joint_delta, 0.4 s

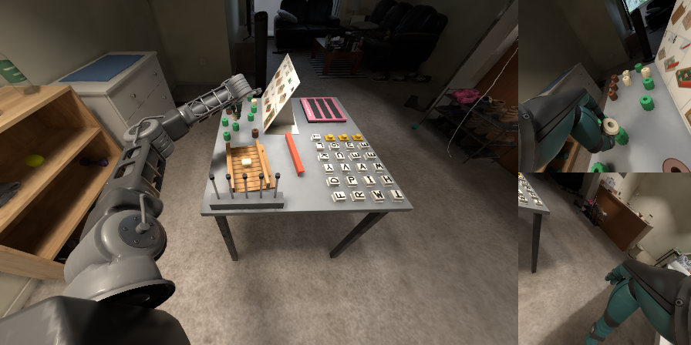R joints 22 114 -15 133 87 -52 44, 433 -365 162, 0 0 -100, 100 0 0, 96, tips 15 -12 123, 21 106 124, 4 106 125, -13 107 122. L joints 37 82 -26 73 37 -85 78, 448 815 112, 5 15 -99, 5 -99 -15, 17, tips 15 -24 124, 15 -68 125, 7 -44 63, -10 -42 56. Torso joints 229. Base. Head 63 49. Camera 195 70 561, 30 59 -75, 89 -45 0

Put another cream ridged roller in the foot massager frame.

R501500499500500500500500 L550466475539453362362485t501486496i502514496m500500500r500500500 B500500500 E499500
